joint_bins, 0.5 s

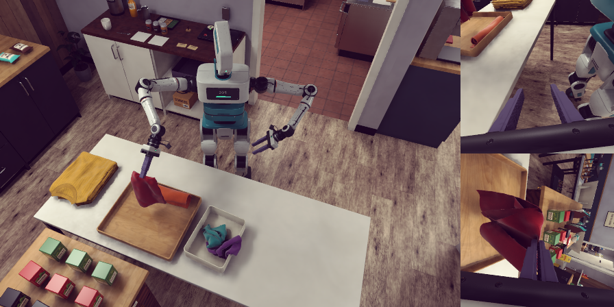R joints -53 136 42 86 -119 46 169, 711 -407 334, 77 -29 -57, 53 -21 82, 3. L joints 54 86 -77 118 130 -50 -82, 336 207 137, 2 -77 -64, -100 -3 0, 57. Torso joints 405. Base. Camera 1693 98 1721, -64 -2 -77, -3 100 -1

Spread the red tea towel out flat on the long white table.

123 138 131 121 133 125 125 0 127 131 128 129 130 129 125 114 128 128 128 124
